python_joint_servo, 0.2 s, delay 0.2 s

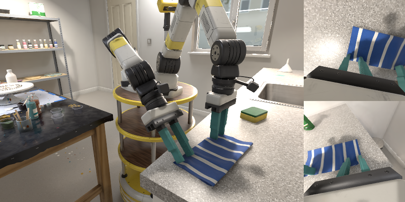R joints -36 74 29 50 -13 30 -33, 590 540 929, 12 67 -73, 98 -18 0, 31. L joints 46 26 -5 100 -5 46 32, 410 569 924, 0 0 -100, 98 -17 0, 32. Camera 960 722 1224, -74 -58 -33, -61 79 -1
right.servo_j([-0.630, 1.288, 0.503, 0.874, -0.220, 0.531, -0.582])
right.gripper.move(0.031)
left.servo_j([0.808, 0.460, -0.090, 1.754, -0.082, 0.802, 0.562])
left.gripper.move(0.032)

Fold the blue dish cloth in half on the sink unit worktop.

right.servo_j([-0.634, 1.268, 0.496, 0.873, -0.221, 0.548, -0.574])
right.gripper.move(0.034)
left.servo_j([0.807, 0.438, -0.092, 1.747, -0.081, 0.831, 0.558])
left.gripper.move(0.035)
